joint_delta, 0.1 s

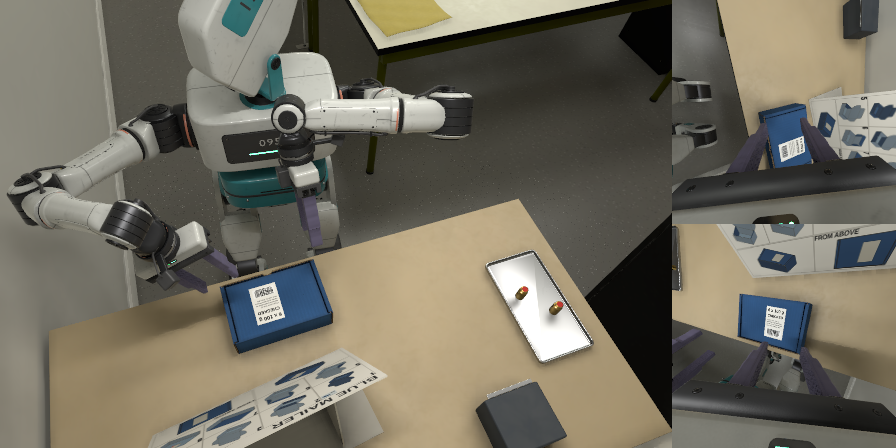R joints 107 44 -78 93 -60 98 -131, 437 -144 185, -6 36 -93, 14 -92 -36, 60. L joints 126 22 -83 121 -77 99 17, 362 58 184, 45 7 -89, 88 13 45, 60. Torso joints 204. Base. Camera 913 -9 1057, -54 12 -84, 19 98 2

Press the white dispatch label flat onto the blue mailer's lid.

done
